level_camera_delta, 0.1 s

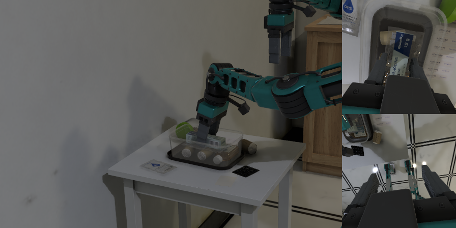R 304 329 1488, 0 100 0, 49 0 87, 94. L 79 554 1421, -21 97 14, 55 0 84, 49. Camera 610, -1 32 95, 100 4 0

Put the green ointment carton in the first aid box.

L501491499
